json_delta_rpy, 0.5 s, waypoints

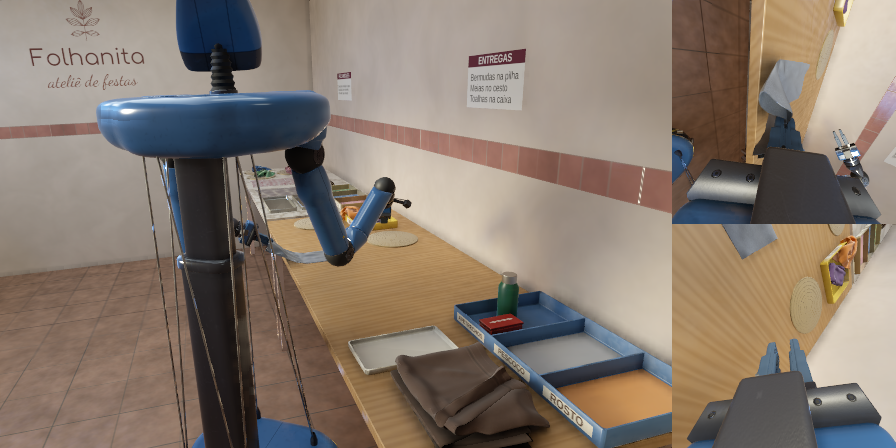R 620 -317 208, 68 18 -71, 68 18 71, 18. L 540 162 101, 50 -72 -48, 26 -40 88, 3. Base. Camera -1184 -750 720, 91 32 -28, 32 -95 -4

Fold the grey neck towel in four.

{"right": {"position": {"x": -0.3, "y": 0.0, "z": -0.6}}, "left": {"position": {"x": -12.8, "y": 22.0, "z": 30.0}, "rotation": {"roll": 7.7, "pitch": 5.3, "yaw": 0.6}, "grip": 0.00}, "base": {"forward": 0.0, "left": 0.1, "turn_left": 0.1}}
